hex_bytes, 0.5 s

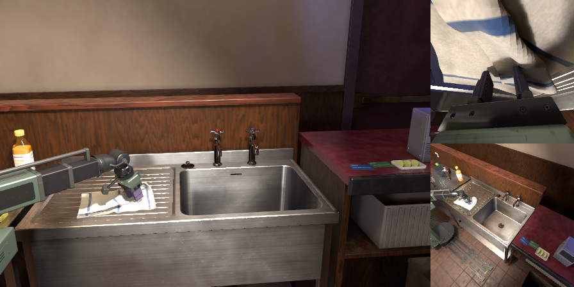R -338 661 1421, 22 94 24, -75 0 66, 40. Base. Camera 966, 0 30 95, 100 1 0

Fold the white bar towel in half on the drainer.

7F68078767E9BA580893D800800800
